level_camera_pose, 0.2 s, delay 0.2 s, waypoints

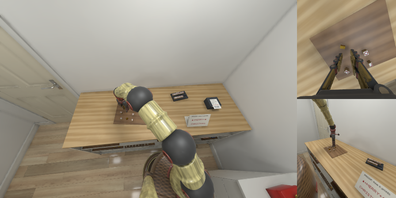R -226 911 475, 1 100 0, 90 -1 -43, 28. Base. Camera 1833, 0 84 55, 100 0 0
R444728369501600500590499457028 B500500500

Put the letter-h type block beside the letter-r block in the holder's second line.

R431728365500600499593500463028 B500501500
